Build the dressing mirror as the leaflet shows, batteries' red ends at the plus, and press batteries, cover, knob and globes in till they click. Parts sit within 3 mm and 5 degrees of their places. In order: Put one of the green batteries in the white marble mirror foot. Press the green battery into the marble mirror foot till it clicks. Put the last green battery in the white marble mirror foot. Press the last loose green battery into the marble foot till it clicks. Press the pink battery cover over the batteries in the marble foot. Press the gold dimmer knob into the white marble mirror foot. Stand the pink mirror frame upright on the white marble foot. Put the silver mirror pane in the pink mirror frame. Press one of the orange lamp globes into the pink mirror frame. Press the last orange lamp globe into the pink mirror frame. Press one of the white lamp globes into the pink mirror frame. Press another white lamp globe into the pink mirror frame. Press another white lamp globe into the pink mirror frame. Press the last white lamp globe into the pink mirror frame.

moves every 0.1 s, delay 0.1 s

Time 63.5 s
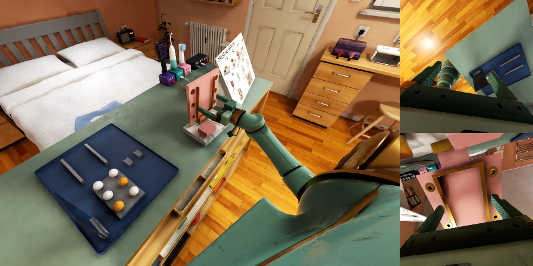C547 R509604390424500565435499424110e579607288 L377547241500600500489500599110e378521173 E464547

R484497459489493488500e524488493
R480497461487492486500e516491500
R477496456485489479500e514488514
R474495448483485471500e511481533
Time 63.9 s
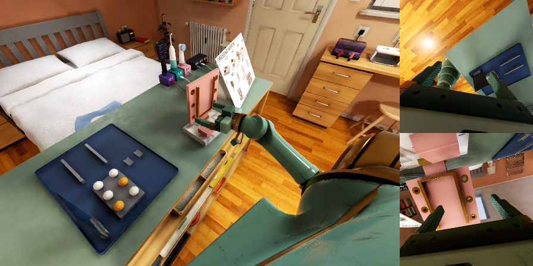C547 R504602373421519558441498420110e588604283 L377548241500600500489500599110e378522173 E464547

R475494449489481466500e509471551
R478494456499476466500
R481495463507470469500
R485497469511466473500e497454557
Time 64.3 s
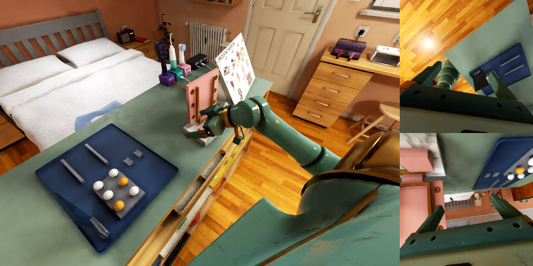C547 R493600353427560533464508407110e592593301 L377548241500600500489500599110e378522173 E464547

R487497472512463476500e488460549
R487496474512462478500
R486494475511460481500
R486493475510459483500
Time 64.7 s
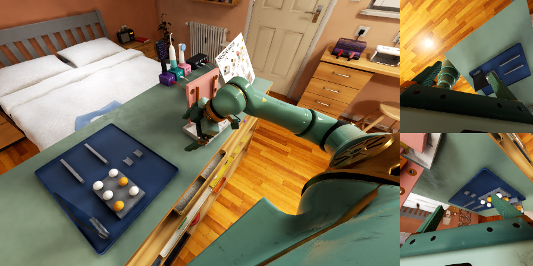C547 R487599341441580512519528406110e588578321 L377547241500600500489500599110e378521173 E464547

R487493474508458486500
R487493473506458488500
R486493474504457490500
R485492476503456492500
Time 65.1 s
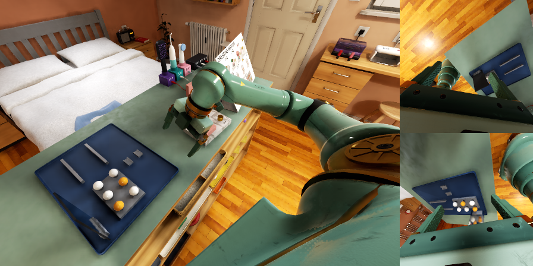C547 R482597330458590492573529438110e574571332 L377547241500600500489500599110e378521173 E464547

R484492476503456495500
R483492475503456499500
R482492475504457503500
R480492476506457507500
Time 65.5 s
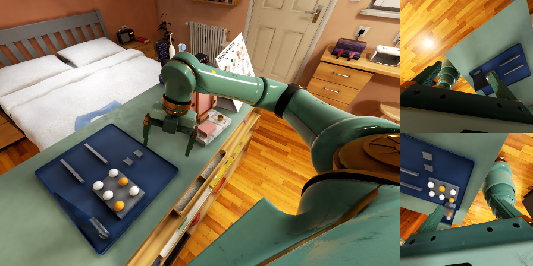C547 R476594320476594476597524495110e558564339 L377547241500600500489500599110e378521173 E464547

R479493477508458510500
R478494477508458512500
R477494478508458512500
R477493480509459513500
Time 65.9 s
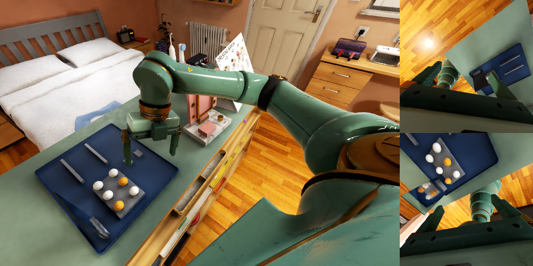C547 R468592310481594472578532554110e545559341 L377547241500600500489500599110e378521173 E464547

R477493480509459513500
R477493479509459513500
R476493479508458513500
R476493481508459513500e473491495
